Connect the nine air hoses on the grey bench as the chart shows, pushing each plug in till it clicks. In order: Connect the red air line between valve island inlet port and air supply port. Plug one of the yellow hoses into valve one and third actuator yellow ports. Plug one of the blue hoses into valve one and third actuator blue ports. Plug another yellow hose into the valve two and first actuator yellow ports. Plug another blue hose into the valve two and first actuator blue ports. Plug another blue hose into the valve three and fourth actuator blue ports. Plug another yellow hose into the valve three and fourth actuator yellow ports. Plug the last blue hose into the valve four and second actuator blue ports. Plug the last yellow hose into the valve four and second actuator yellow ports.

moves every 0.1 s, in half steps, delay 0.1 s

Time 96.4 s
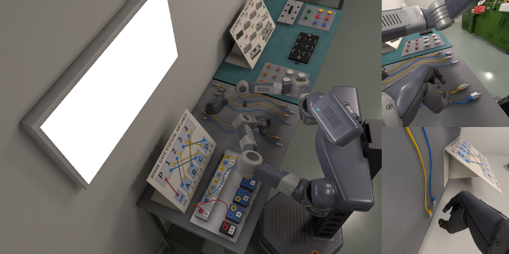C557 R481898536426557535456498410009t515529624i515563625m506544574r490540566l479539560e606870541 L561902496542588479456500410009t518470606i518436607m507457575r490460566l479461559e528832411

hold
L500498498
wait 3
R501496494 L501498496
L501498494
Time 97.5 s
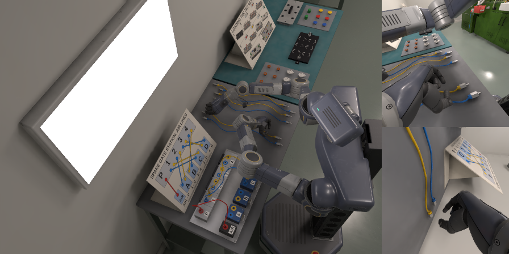C557 R481898535426557535456498410009t515529624i515563625m506544574r490540566l479539560e606870541 L561902495542588479455500411009t518470606i518436607m507457575r490460566l479461559e528832411

R505534497e500518490
R504542499e500520488
R502540498
R501528496
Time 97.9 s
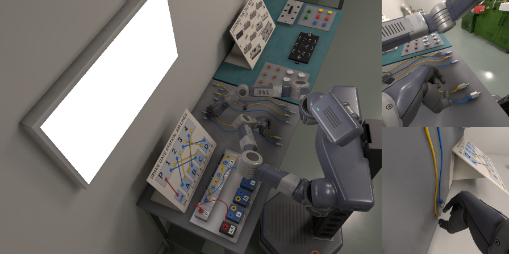C557 R482905535426557535456498410009t515529624i515563625m506544574r490540566l479539560e606874539 L561902495542588479455500411009t518470606i518436607m507457575r490460566l479461559e528832411

R501514496
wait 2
Rt501501500
hold
Rt500504500i500496500
Rt500505500
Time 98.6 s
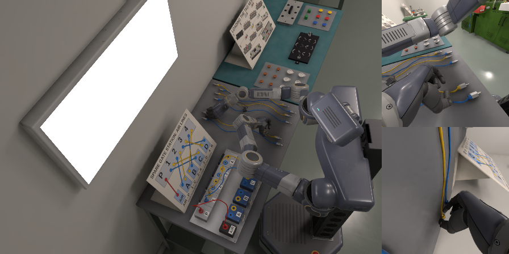C557 R482909535426557535456498410009t515530624i515563625m506544574r490540566l479539560e606876538 L561902495542588479455500411009t518470606i518436607m507457575r490460566l479461559e528832411

Ri500495500
Rt501504500i501495500
Rt501504500i501495500
Rt500501500i500498500
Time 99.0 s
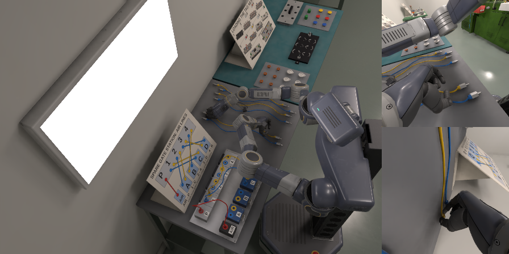C557 R482908535426557535456498410002t515534624i516559626m506544574r490540566l479539560e606876538 L561902495542588479455500411009t518470606i518436607m507457575r490460566l479461559e528832411

Rt501504499i501494498m500500499r500500499l500500499
Rt501509497i502490496m500500497r500500497l500500497
Rt501507497i501493497
Rt501505498i501495498m500500497r500500497l501500497
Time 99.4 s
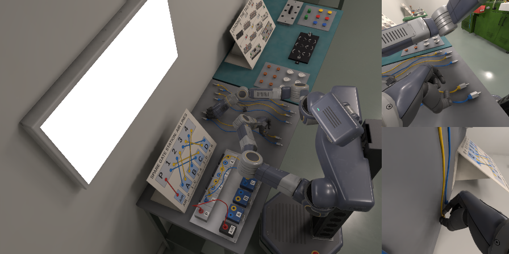C557 R482908535426557535456498410000t515535624i516557626m506544573r490540565l479539558e606876538 L561902495542588479455500411009t518470606i518436607m507457575r490460566l479461559e528832411

Ri501494498m500500497r500500497l501501498
Rt501506499m500500497l500501498
R502498498m500500497r499501497l500501498
R502496498m500500497
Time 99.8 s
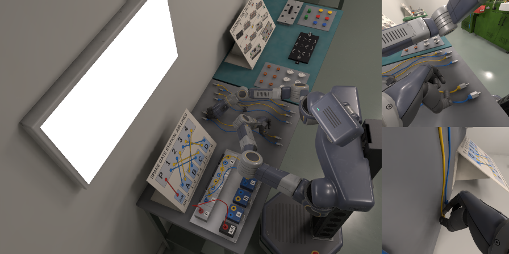C557 R482908535426557535456498410000t515535624i516557625m506544569r491540561l479540555e606876538 L561902495542588479455500411009t518470606i518436607m507457575r490460566l479461559e528832411

R502492498
R500484498
R501476496
R503464496
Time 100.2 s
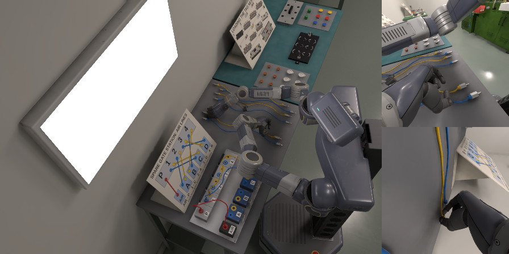C557 R482907535426557535456498410000t515535624i516557625m506544567r490541560l479541554e606875538 L561902495542588479455500411009t518470606i518436607m507457575r490460566l479461559e528832411

R502450498e498470518
R500432498e496460522
R501418496e495452524
R501410496e493448523
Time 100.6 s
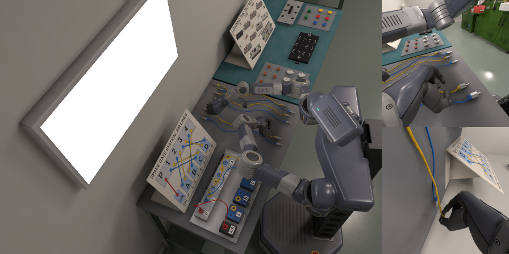C557 R482897535426557535456498410000t515535624i516557625m506544567r490541560l479541554e606869542 L561902495542588479455500411009t518470606i518436607m507457575r490460566l479461559e528832411

R503408496e492448521
R503416496e493454517
R500428498e491460513
R500450498e490472508
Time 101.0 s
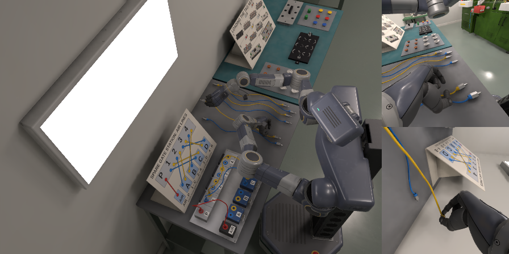C557 R482878535426557535456498410000t515535624i516557625m506544566r490541560l479541554e605858546 L561902495542588479455500411009t518470606i518436607m507457575r490460566l479461559e528832411

R500470498
hold
R503494496
R503498496
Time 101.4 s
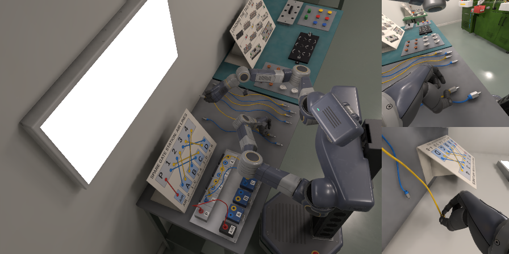C557 R482871535426557535456498410000t515535624i516557625m506544566r490541560l479541554e604854547 L561902495542588479455500411009t518470606i518436607m507457575r490460566l479461559e528832411

hold
L503502496500498500500
L507516493500494500500
L510532492500492500500
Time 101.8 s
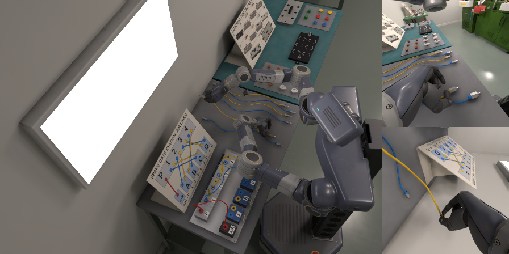C557 R482871535426557535456498410000t515535624i516557625m506544566r490541560l479541554e604854547 L561902495542588479456500410009t518470606i518436607m507457575r490460566l479461559e528832411

L510542492500494500500
L505542493500496500500
L503528496
L502514498
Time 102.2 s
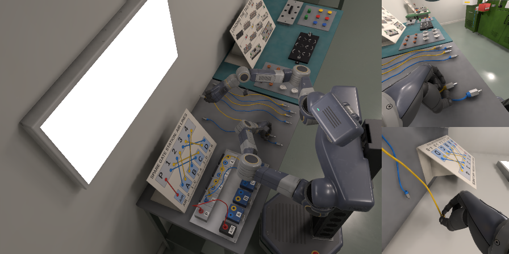C557 R482871535426557535456498410000t515535624i516557625m506544566r490541560l479541554e604854547 L563911494543588481460500408009t518470606i518436607m507457575r490460566l479461559e527836410

L502506498
hold
hold
Lt499496500i500504500
Lt499495500
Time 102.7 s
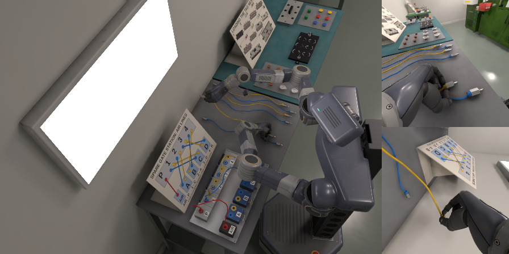C557 R482871535426557535456498410000t515535624i516557625m506544566r490541560l479541554e604854547 L563912494543588481460500408009t518470606i518437607m507457575r490460566l479461559e527837410

Li500504500
Li500504500
Li500504500
Lt499498500i500504500
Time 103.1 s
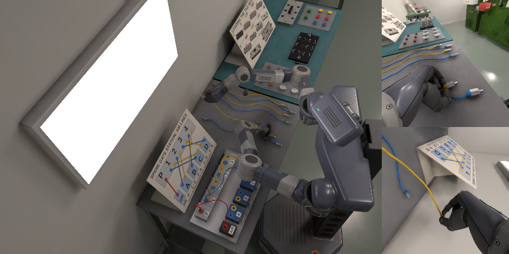C557 R482871535426557535456498410000t515535624i516557625m506544566r490541560l479541554e604854547 L563912494543588481460500408002t518466606i518442608m507457575r490460566l479461559e527837411

Lt500499499i501503499m500500499
Lt500492496i501508496m500500497r500500497l500500498
Lt501487493i503512493
Lt501486493i503513493m500500497r500500497l501500497
Lt501486493m500500497r500500497
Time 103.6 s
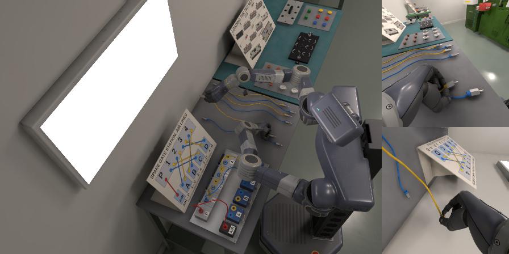C557 R482871535426557535456498410000t515535624i516557625m506544566r490541560l479541554e604854547 L563912494543588481460500408000t518465606i519444607m507456572r490460564l479461558e527837411

Lm500500497r500500497l501499498
Lm500500497r500500497l500500498
L503500496m500500497r500500497l500500498
hold
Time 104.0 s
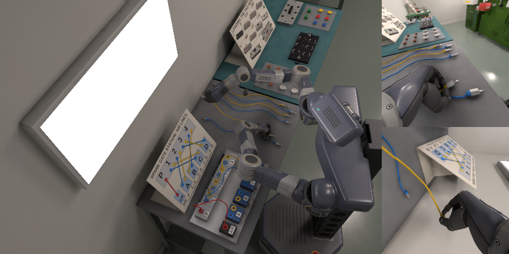C557 R482871535426557535456498410000t515535624i516557625m506544566r490541560l479541554e604854547 L563912494543588481460500408000t518465606i519445607m507456568r490460561l479460555e527837411

R501498496 L503498496i503512493m500500497r500499497l500499498
R502496492498500500500 L503492496
R502490478495502497500 L503484496t501488493i502511494m500500497l500499498
R504484462491506494500 L501476496502500500500t500492496i501507497m500499498r500499499
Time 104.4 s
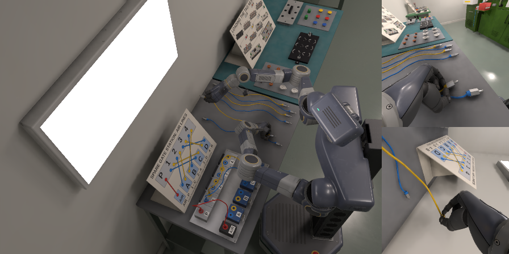C557 R482871535426558535456498410000t515535624i516557625m506544566r490541560l479541554e604854547 L563912494543588481460500408000t518465606i519445607m507456565r490460558l479460553e527837410

R503480445487508491500e486460507 L496462489505500503500t500493497i501506498l500499499
R504476431484510489500e480448508 L494446480509502508500r499499499l500499499
R503474423480510488500e473452505 L487430471514504511500r499499499
R504474419480510488500e471458502 L481422462520508512500i501507496r499498499
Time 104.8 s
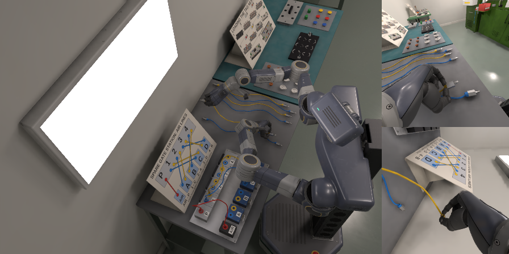C557 R482867524432566533450493413000t515535624i516557625m506544566r490541560l479541554e602845549 L562904492540590484459502409000t517465607i519444608m507455563r490459557l478458551e525830406

R509478422480510490500e477460502 L475418454526510513500
R519482428478512489500 L472416447530510514500
R534486442478512489500 L472416445532510515500t501492496
R548490453478512489500t501507498r500501499 L472416447532510515500t501490495i501508495
